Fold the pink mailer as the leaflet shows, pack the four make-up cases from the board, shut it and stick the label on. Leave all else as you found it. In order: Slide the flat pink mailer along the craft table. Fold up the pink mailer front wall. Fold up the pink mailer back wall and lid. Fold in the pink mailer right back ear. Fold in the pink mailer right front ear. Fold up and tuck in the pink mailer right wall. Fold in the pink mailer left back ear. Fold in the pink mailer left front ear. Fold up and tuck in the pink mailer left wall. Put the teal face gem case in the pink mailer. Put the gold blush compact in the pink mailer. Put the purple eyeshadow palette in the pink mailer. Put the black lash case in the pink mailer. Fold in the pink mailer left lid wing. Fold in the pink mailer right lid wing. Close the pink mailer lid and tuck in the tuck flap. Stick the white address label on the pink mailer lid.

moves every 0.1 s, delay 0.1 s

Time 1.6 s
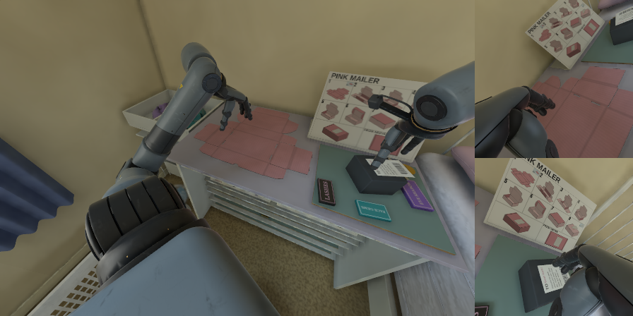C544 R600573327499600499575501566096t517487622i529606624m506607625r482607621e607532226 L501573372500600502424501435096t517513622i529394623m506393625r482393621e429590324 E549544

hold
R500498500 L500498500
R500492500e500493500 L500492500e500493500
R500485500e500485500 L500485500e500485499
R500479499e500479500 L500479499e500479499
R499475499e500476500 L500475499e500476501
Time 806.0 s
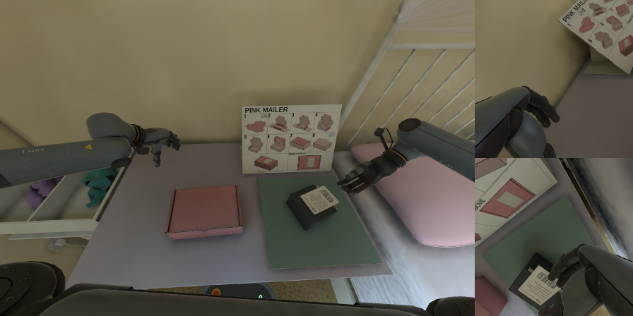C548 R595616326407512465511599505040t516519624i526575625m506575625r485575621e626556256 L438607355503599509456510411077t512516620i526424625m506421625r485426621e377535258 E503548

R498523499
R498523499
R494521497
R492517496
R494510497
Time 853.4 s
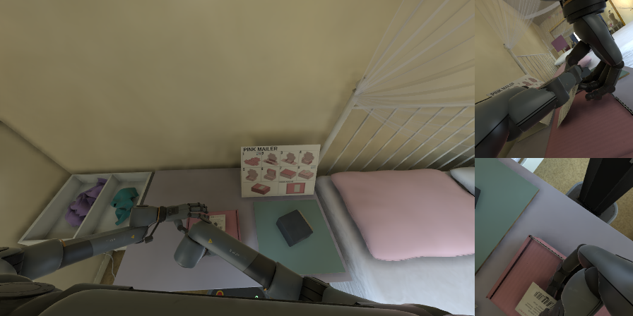C548 R479679305510553584519582446012t515514624i523541615m506544613r486562621e547623247 L453681318547588509416547475022t601431563i529393623m506393624r482393621e385589257 E503548

R500502498494500499500i500503500e494501495
R500502499495500499500e493500494
R500501499496500500500i500504502e495500495
hold
Ri500500501
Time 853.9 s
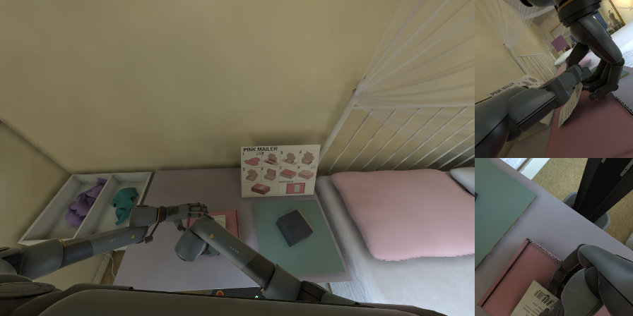C548 R479681304511560579520576439014t515514624i523544616m506544613r486562621e545623245 L453681318547588509416547475022t601431563i529393623m506393624r482393621e385588258 E503548

Ri500497500
hold
Ri500496498
hold
Ri500500499
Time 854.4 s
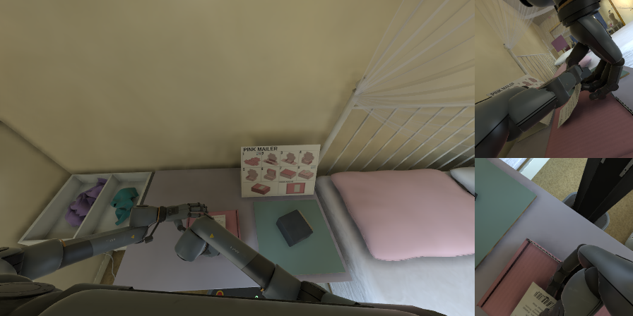C548 R479681304511560579520577439012t515514624i523541615m506544613r486562621e545623245 L453681318547588509416547475022t601431563i529393623m506393624r482393621e385588258 E503548

Ri500503500
hold
Ri500505503m500505503
Ri500505503
Ri500505503m500505503
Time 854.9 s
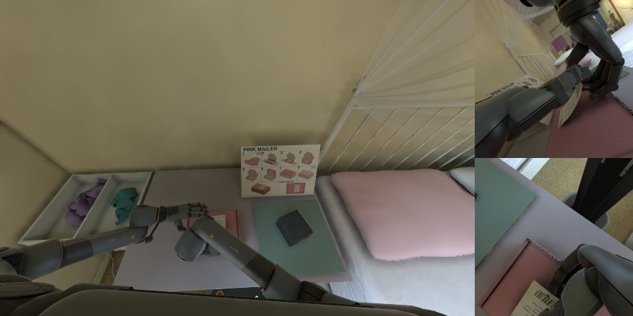C548 R479681304511560579520577439016t515514624i523545616m506547615r486562621e545623245 L453681318547588509416547475022t601431563i529393623m506393624r482393621e385588258 E503548

Ri500505503m500505503
Ri500505503m500505503
Ri500505503m500505503
Ri500506502m500505503
Ri500505502
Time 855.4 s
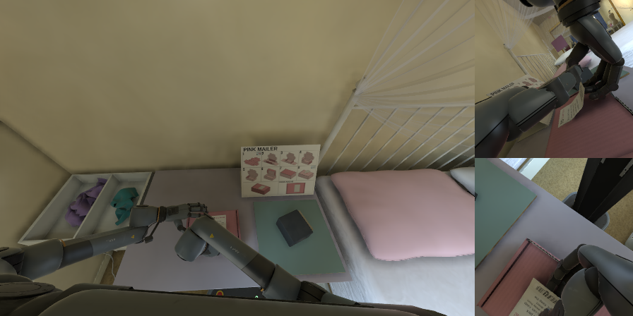C548 R479681304511560579520577439023t515514624i524553621m506554620r486562621e545623245 L453681318547588509416547475022t601431563i529393623m506393624r482393621e385588258 E503548

Ri500504502m500503502
Ri500501501
Rt500501500i500498500m500502502
hold
Ri500497500
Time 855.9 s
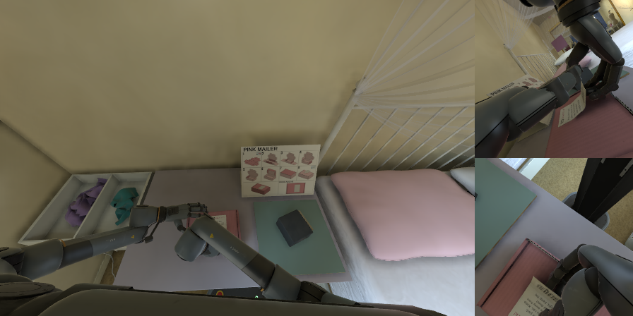C548 R479681304511560579520577439026t515514624i524555623m506559623r486562621e545623245 L453681318547588509416547475022t601431563i529393623m506393624r482393621e385588258 E503548

Rm500501501
Ri500500501m500501501
Ri500503502 L502501500
R499499500i501506502 L507504499500501500500
L510505498
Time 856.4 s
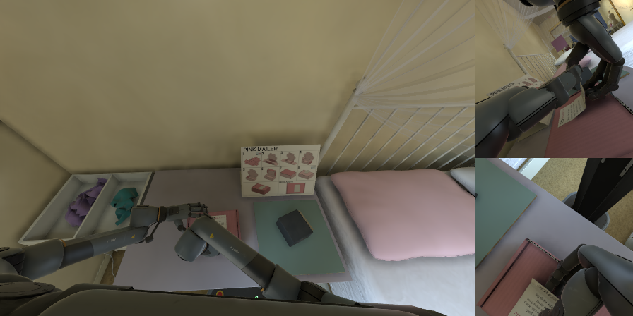C548 R479681304511560579520577439027t515514624i524555624m506560624r486562621e545623245 L453682318547588509415547475022t601431563i529393623m506393624r482393621e385589258 E503548

L511505498
R499500500i500502500 L511506497
L510507497
R499500500i500500499 L509507498
R498500501i500497499 L508508498
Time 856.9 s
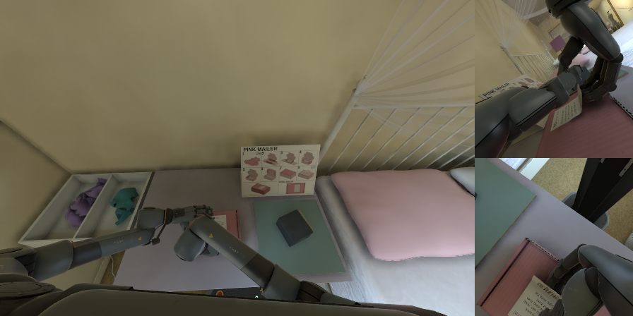C548 R479680304511560579520577439029t515514624i525560625m506560624r486562621e544623245 L459685317547588509415547476022t601431563i529393623m506393624r482393621e388592258 E503548

Ri500495499 L508509499
R499500500i500497500 L508509498
Ri500497500 L506507499
Ri500499500
Ri500500501 L501500500
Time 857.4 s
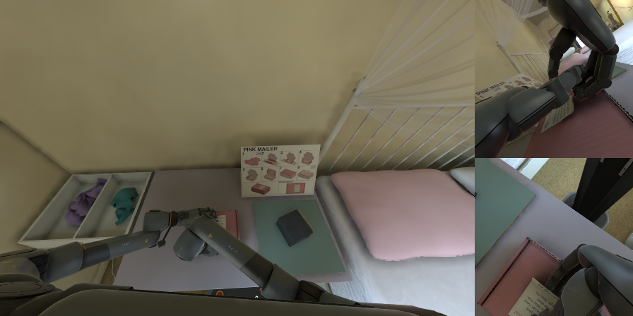C548 R478680304511560579520577439027t515514624i524556624m506560624r486562621e544623245 L463689316547588509415547476022t601431563i529393623m506393624r482393621e391596259 E503548

Ri500502500
Ri500503500 L500500500
Ri500503500
Ri500502500
L500501500
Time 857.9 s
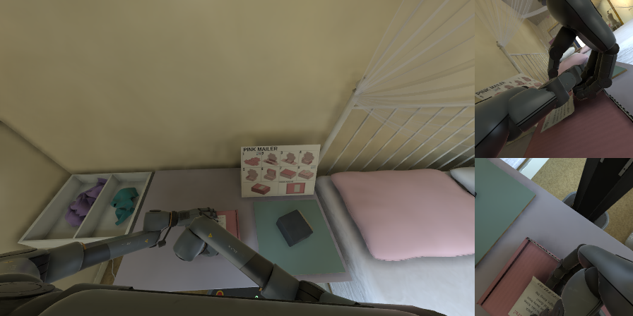C548 R478680304511560579520577439029t515514624i525559625m506560624r486562621e544623245 L463689316547588509415547476022t601431563i529393623m506393624r482393621e391596259 E503548

Ri500499499 L500503501
Ri500497499 L500503501500500499500
Ri500497500 L501502500
Ri500497500 L501502500
Ri500497500 L500503500
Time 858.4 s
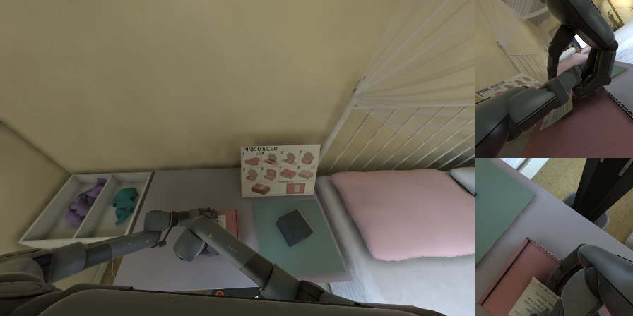C548 R478680304511560579520577439028t515514624i524557624m506560624r486562621e544623245 L463690317548588509416548476022t601431563i529393623m506393624r482393621e392597259 E503548

Ri500499500 L500503500
Ri500501500 L500503500
Ri500504500 L500502500
Ri500503500 L500502500
Ri500504500 L500503500
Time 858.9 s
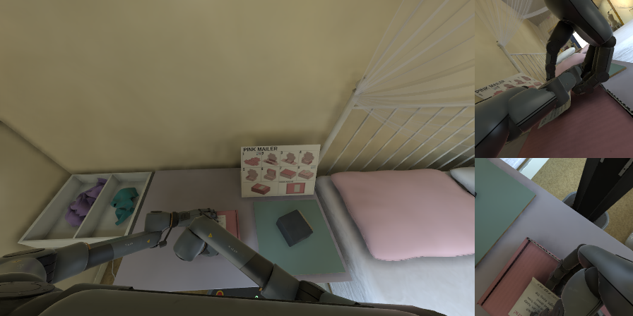C548 R478680304511560579520577439028t515514624i524558624m506560624r486562621e544623245 L463692317547588509416548476022t601431563i529393623m506393624r482393621e393598259 E503548

Ri500502501 L500503500
Ri500499500 L500502500
Ri500497500 L500502500
L500503500m500501500
Ri500497500 L500504500m500502501
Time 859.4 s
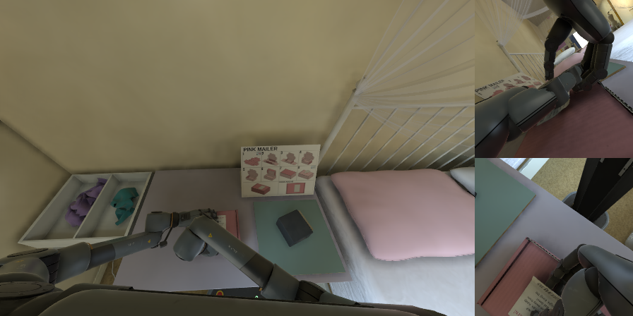C548 R478680304511560579520577439028t515514624i525558624m506560624r486562621e544623245 L463693317548587509416548476022t601431563i529393623m506392624r482393621e393599259 E503548

L500504499m500503501
L500504499m500505502r500501499
Ri500500499 L500500500m500507502r500502499
Ri500503500 Lm500509503r500503499
Lm500510502r500501500
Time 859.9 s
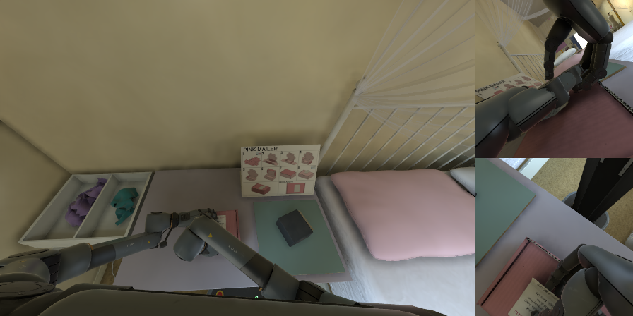C548 R478680304511560579520577439027t515514624i524556624m506560624r486562621e544623245 L463693317548587509416549476022t601431563i529393623m506392625r482394620e394599259 E503548

Ri500504500 Lr500499501
Ri500502500 Lm500508500
hold
Ri500497500 L499502500m500506499
Lm500505500
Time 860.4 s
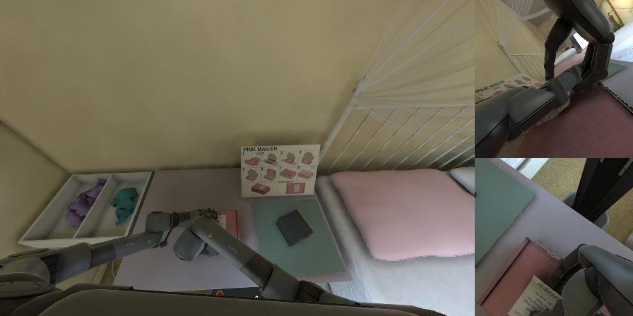C548 R478680304511560579520577439029t515514624i525560624m506560624r486562621e544623245 L463693317548587509416549476021t601431563i529393623m506394624r482393621e394599259 E503548

Lm500504500
Ri500498500 Lm500503501
Lm500502502
R500499499 Lm500501503
R500499498i500501500
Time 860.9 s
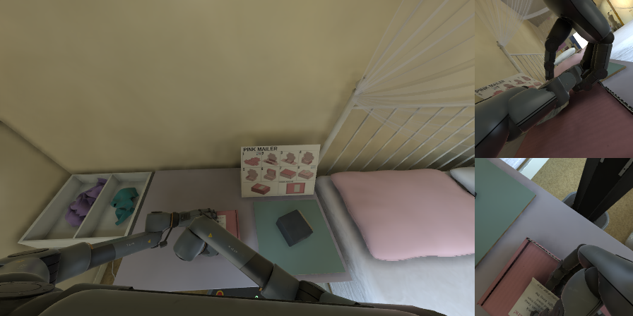C548 R478680304511560579520577439027t515514624i524556624m506560624r486562621e544623245 L463693317548587509416549476022t601431563i529393623m506393624r482393621e394599260 E503548

R500499497i500503500
R500498497i500504500
R500498498i500504501 Lm500503499
R500499498i500502501 Lm500502498
R501499496i500498500 Lm500501498
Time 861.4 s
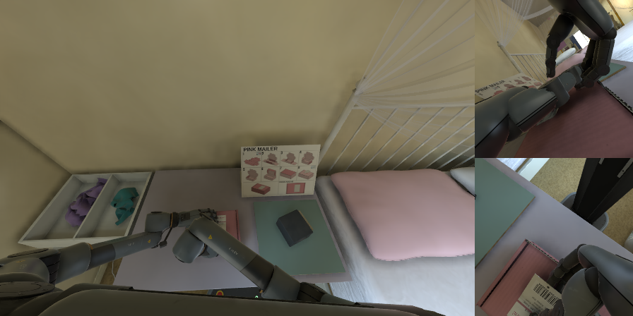C548 R478680303511560579520577439029t515514624i525561625m506560624r486562621e544623244 L463693317548587509416549476022t601431563i529393623m506393625r482393621e394599259 E503548

R501499496 Lm500502498
R501499495i500496499 Lm500503500
R500499495i500495498 Lm500503501
R500499496 Lm500503503r500499500
R500499496 Lm500506504
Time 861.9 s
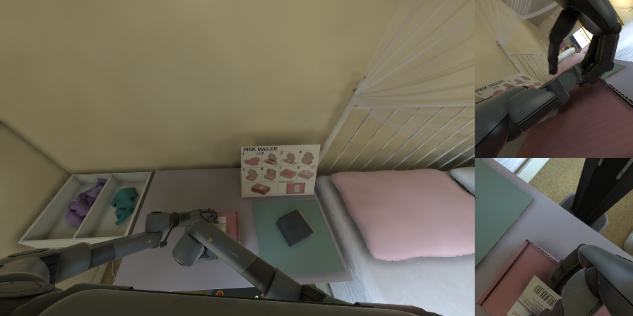C548 R478679301511560579520577439027t515514624i524557624m506560624r486562621e545623243 L463693317548587509416549476022t601431563i529393623m506393623r482393621e394599259 E503548

R500499496 L500501500m500507504
R500499496i500500501e502500501 Lm500507504r500501500
R501500497i500501501e503500502 Li500501500m500506502
R501500497i500503501e503500501 Li500502501m500505500
R501499497i500503500 Lm500502499
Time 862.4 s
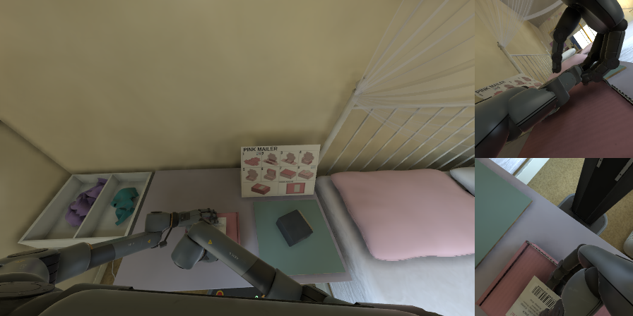C548 R479679299511560579520577439027t515514624i524557625m506560624r486562621e545623243 L463693317549587509416549476021t601431563i529393623m506394627r482393621e394599259 E503548

R501499496i500503500 Li499507502m500499497
R501499495 Lm500498497
R500499496i500500499 Li500504501m500499497
R500499497t500499500i500499500 Li499507503
R501499498 Li499507502m500501501
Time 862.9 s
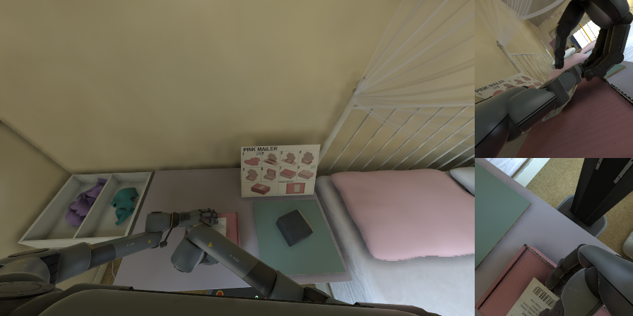C548 R479679297511560579520577439029t515514624i525560624m506560624r486562621e546624243 L463693317548587509416549476020t601431563i529397624m506392622r482393621e394599260 E503548

R501499498t500498500i500500501 Lm500501502
R501500497 Li500501500m500501502
R501500497 Li501494498
R501499497 Li501491497
R500499497i500501500
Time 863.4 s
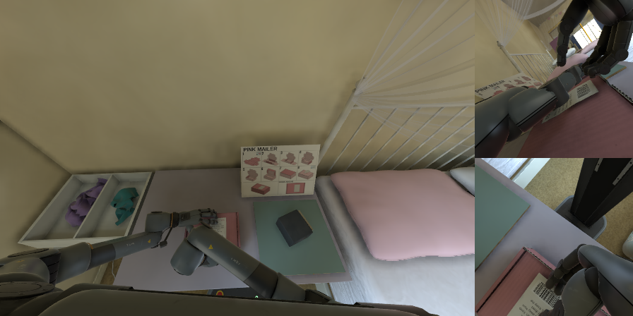C548 R479678296511560579520577439031t515513624i525560625m506560624r486562621e547624241 L463693317548587509416549476020t601431563i529397625m506392624r482393621e393599260 E503548

R501499497 Li501493497m500502501
R501499497 Li500498500m500503502
R501500497 Li500501501m500505503
R501500498 Li500503501m500506502
Lm500507501
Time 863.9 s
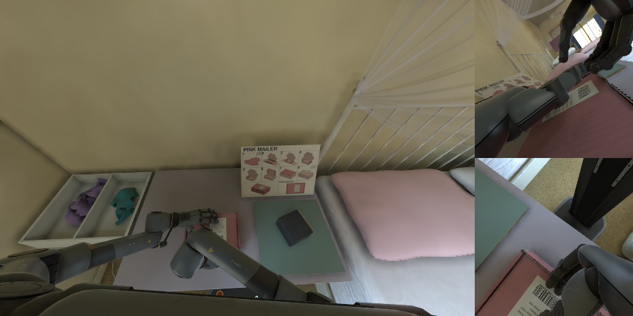C548 R480678294511560579520577439031t515513624i525561625m506560624r486562621e547624240 L463693317548587509416549476023t601431563i529391622m506392625r482393621e394599260 E503548

Lm500507500
Lm500506499
Li500496499m500505499
R505496498501500500500 L499501499i501493498
R513491495502500500500e511503485 L499498499i501493497m500503501
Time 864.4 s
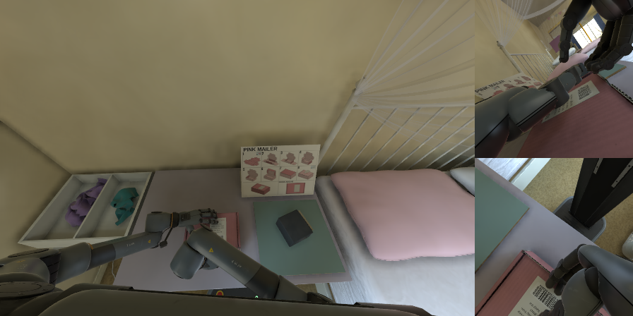C548 R480678294511560579520577439031t515513624i525561625m506560624r486562621e548624240 L463693317548587509416549476021t601431563i529394624m506394624r482393621e394599259 E503548

R518488495503500500500e514503477 L499497500i500499500
R520488496503500500500e513501475 L500496500i500502501m500501503
R520487498504500500500e513500476 L501495499m500499502
R520487499504500500500e512499475 L502496499m500497501
R520488499504500500500e511498475 L501497498500501501500m500498499
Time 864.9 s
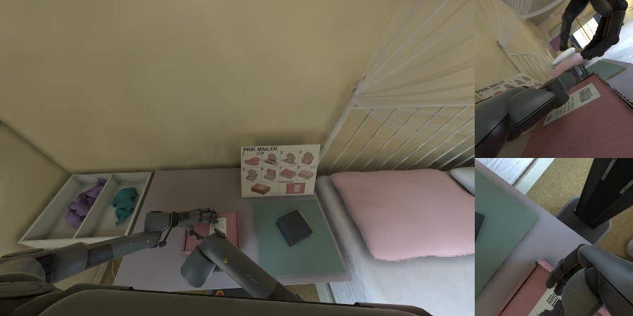C548 R490671292510556582520580443031t515513624i525561625m506560624r486562621e554625229 L463691317547588509416548476021t601431563i529393623m506395626r482393621e392598259 E503548

R521489498504501500500e511497475 L501498497500502501500i500501500
R521489499504501500500e513497481 L502498497m500500499
R521489500504500500500 L502498497500501500500
R521489500504500500500 L502498497499501500500
R521488500504500500500e515496488 L502499497499501500500i500501501
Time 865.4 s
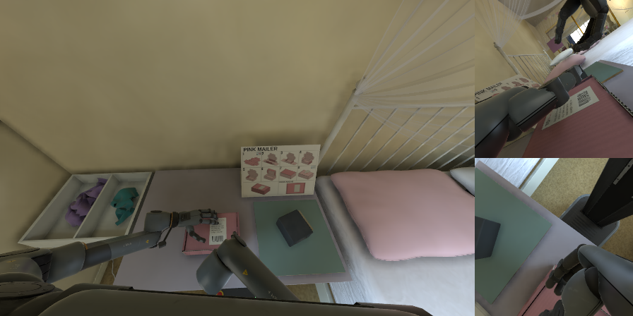C548 R501665292510550586519584449031t515513624i525561625m506560624r486562621e562623218 L464690315547588508415547478021t601431563i529394623m506393625r482393621e391597259 E503548

R521488500503500500500e511494481 L502500496500501500500
R520489500503500500500e507493476 L502501496i500500501
R520490499504501499500e506491475 L502501496i500499500
R520489499504501499500e509492480 L502501496
R515492500503500500500e510494489
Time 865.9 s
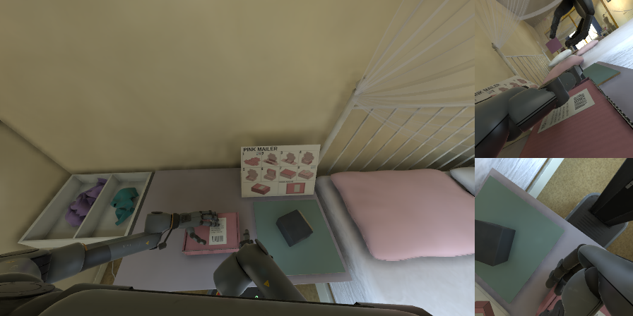C548 R512658291510545589519587454031t515513624i525561625m506560624r486562621e568620208 L465690313547588507414547478021t601431563i529394624m506393625r482393621e391597259 E503548

R507497501
L501500501
hold
hold
hold
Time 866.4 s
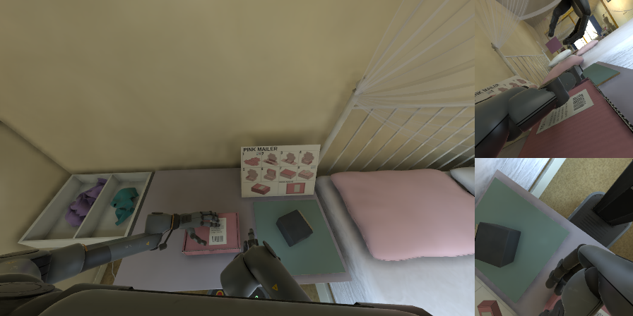C548 R515657291510543590519588456031t515513624i525561625m506560624r486562621e571619205 L465691313547588507414547478021t601431563i529394623m506393625r482393621e391597258 E503548

hold
R500500500 L500501500
L500502500
L500502500
L500502500
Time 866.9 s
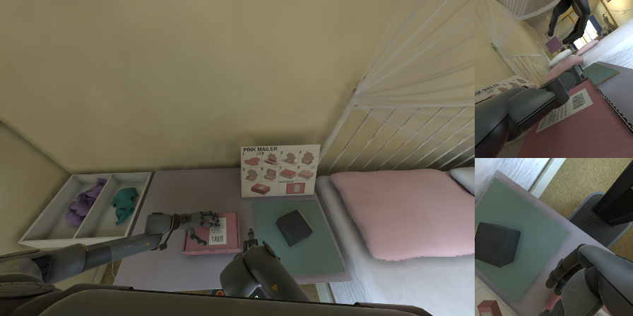C548 R515657292510543590519588456031t515513624i525561625m506560624r486562621e570619205 L465691313547588507414547478021t601431563i529394623m506393625r482393621e391597258 E503548

L500502499
L500502499
L500503500
hold
L500502500
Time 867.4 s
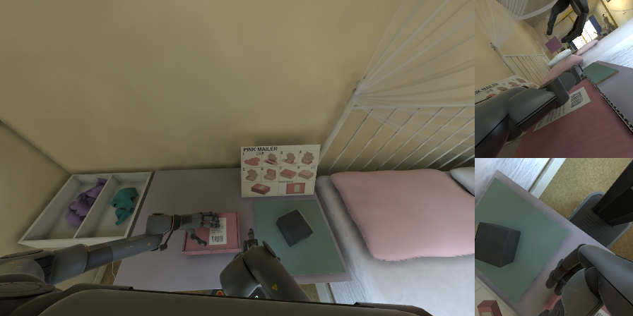C548 R515657292510543590519588456031t515513624i525561625m506560624r486562621e571619205 L465692313547588507414547478021t601431563i529394623m506393625r482393621e392598258 E503548

L500502500
L500503500m500500499
L500503500
L500503500
L500503500m500503501
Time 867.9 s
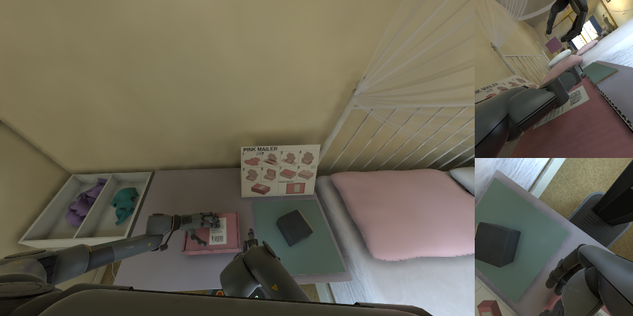C548 R515657292510543590519588456031t515513624i525561625m506560624r486562621e571619205 L465693313547588507415548479022t601431563i529394623m506392624r482393621e393599259 E503548

L500504500m500504502
L500504500m500506503
L500500500500500500500m500508503r500501501
L501500500499500501500m500510503r500502501
Lm500510502r500501500
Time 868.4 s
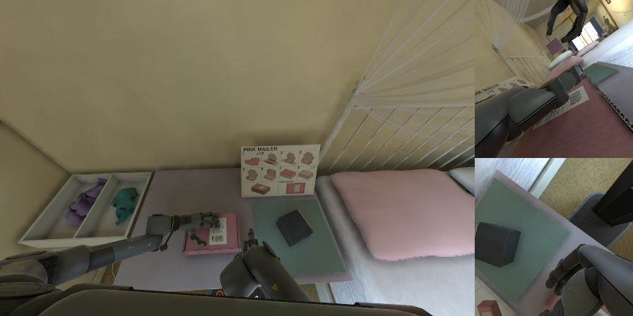C548 R515657292510543590519588456031t515513624i525561625m506560624r486562621e571619205 L465693313549587508415549479021t601431563i529394623m506393625r482393621e393599258 E503548

Lm500508501
Lm500507500r500499499
L499503500m500505499r500499500
Lm500503499
L499499499500500502500m500503499
L499494498m500503500
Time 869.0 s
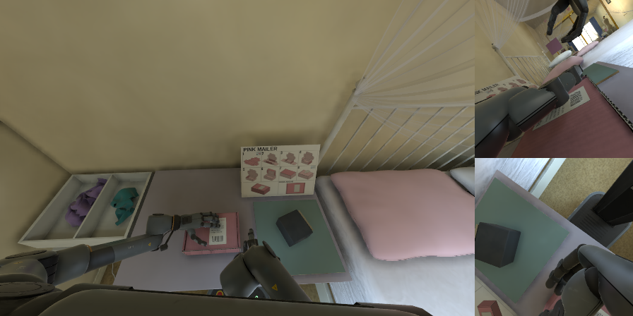C548 R515657292510543590519588456031t515513624i525561625m506560624r486562621e570619205 L465693313548587507415548479021t601431563i529394623m506394624r482393621e393599259 E503548

L500493494m500501501
L501496489499500501500m500498501
L501499486m500497501
L501500486m500498500
L500501487
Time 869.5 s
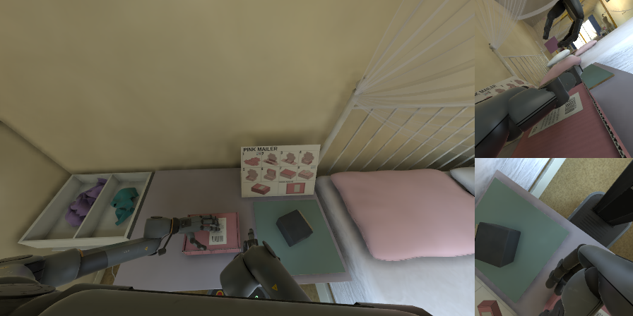C548 R515657292510543590519588456031t515513624i525561625m506560624r486562621e571619205 L465691308546588507414546478021t601431563i529394623m506394625r482393621e390596256 E503548

L500501487
L500500490
hold
hold
hold
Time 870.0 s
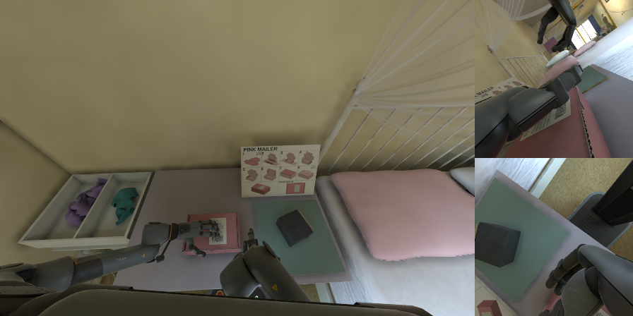C548 R515657292510543590519588456031t515513624i525561625m506560624r486562621e571619205 L465691303546588507414546478021t601431563i529394623m506393625r482393621e389596252 E503548

L501500501
L501500501501500499500
hold
L500501500
L501502500
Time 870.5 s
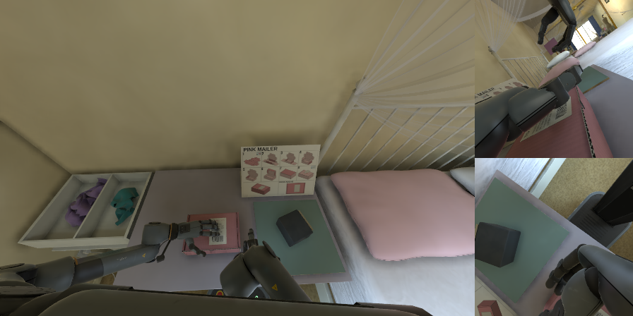C548 R515657292510543590519588456031t515513624i525561625m506560624r486562621e571619205 L465691303547588507415547479021t601431563i529394623m506393625r482393621e389596252 E503548

L501502500
L500502500
L499503500
hold
L500502500
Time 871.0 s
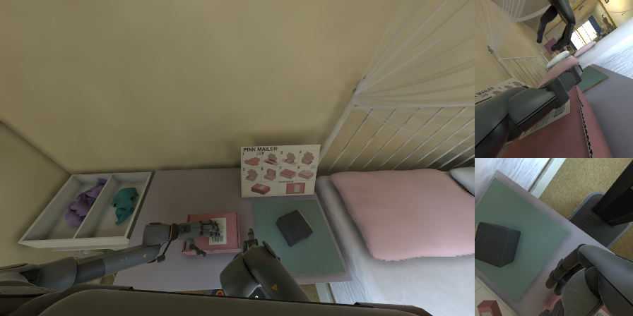C548 R515657292510543590519588456031t515513624i525561625m506560624r486562621e571619205 L465693303547588507415547479021t601431563i529394623m506393625r482393621e390597252 E503548

L500502500
L500502500
L500502500
L500503500
L501503500m500501501
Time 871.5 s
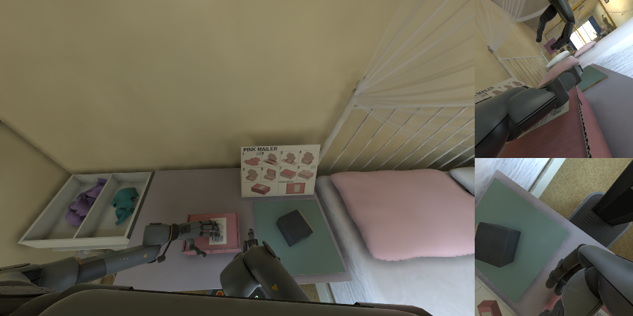C548 R515657292510543590519588456031t515513624i525561625m506560624r486562621e571619205 L465693303547588508415548479022t601431563i529394623m506392624r482393621e390598252 E503548

L501503500m500502501
L501504500m500504502r500501499
L500505500m500505502
L500500500500500500500m500507502
L501499500499500501500m500509502r500501501
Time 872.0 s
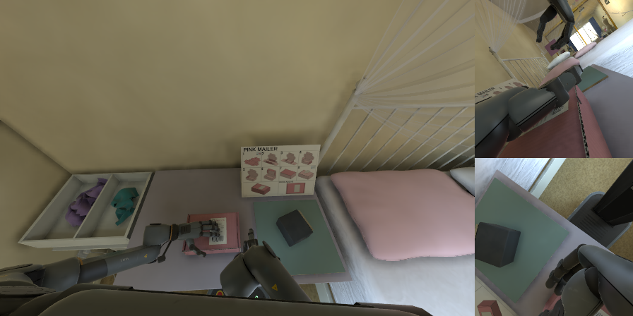C548 R515657292510543590519588456031t515513624i525561625m506560624r486562621e571619205 L465694304548587508415549479022t601431563i529394623m506391625r482393620e391598252 E503548

Lm500509501r500500501
Lm500507500
Lm500505499
Lm500503499
Lm500501499
L499502500m500499500
L499502500m500499501
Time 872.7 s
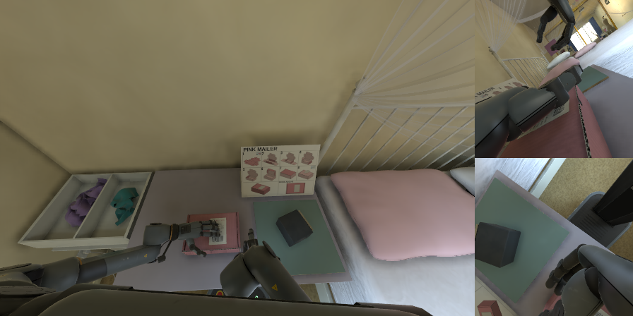C548 R515657292510543590519588456031t515513624i525561625m506560624r486562621e570619205 L466693303548587507415548479021t601431563i529394623m506394623r482393621e391598252 E503548

L500502500500500501500m500500502
L500503500m500501503
Lm500503503
L501502500m500505503
Lm500507502r500501500
Lm500508500
